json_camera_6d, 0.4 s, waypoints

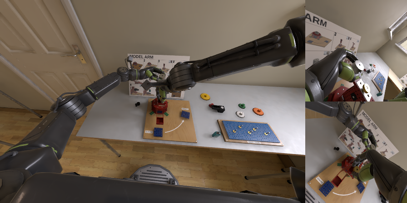R 40 -14 501, -3 66 75, -23 -74 64, 16, tips 11 31 124, 23 58 124, 8 65 125, -10 43 57, -22 42 51. L 54 -142 602, 88 47 -7, -42 70 -58, 32, tips 16 -23 124, 23 -70 125, 6 -70 125, -10 -43 56, -22 -42 51. Base. Head 5 50. Camera 1394, 0 -64 -77
{"right": {"position": [0.040, -0.014, 0.501], "rotation": [-0.973, 0.150, -0.174, -0.227, -0.738, 0.635], "gripper": 0.016, "thumb": [0.011, 0.031, 0.124], "index": [0.023, 0.058, 0.124], "middle": [0.008, 0.065, 0.125], "ring": [-0.010, 0.043, 0.057], "little": [-0.022, 0.042, 0.051]}, "left": {"position": [0.054, -0.142, 0.602], "rotation": [0.221, -0.537, -0.814, -0.418, 0.702, -0.576], "gripper": 0.032, "thumb": [0.016, -0.023, 0.124], "index": [0.023, -0.070, 0.125], "middle": [0.006, -0.070, 0.125], "ring": [-0.010, -0.043, 0.056], "little": [-0.022, -0.042, 0.051]}, "base": [0.000, 0.000, 0.000], "head": [0.083, 0.880]}

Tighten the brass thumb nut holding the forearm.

{"right": {"position": [0.043, -0.015, 0.505], "rotation": [-0.796, -0.469, 0.382, 0.605, -0.593, 0.532], "gripper": 0.001, "thumb": [0.016, 0.041, 0.121], "index": [0.023, 0.057, 0.124], "middle": [0.006, 0.057, 0.123], "ring": [-0.011, 0.043, 0.056], "little": [-0.022, 0.042, 0.051]}, "left": {"position": [0.054, -0.142, 0.603], "rotation": [0.220, -0.537, -0.814, -0.419, 0.702, -0.576], "gripper": 0.017, "thumb": [0.017, -0.044, 0.119], "index": [0.023, -0.062, 0.123], "middle": [0.006, -0.062, 0.123], "ring": [-0.010, -0.043, 0.056], "little": [-0.021, -0.041, 0.052]}, "base": [0.000, 0.000, 0.000], "head": [0.081, 0.880]}
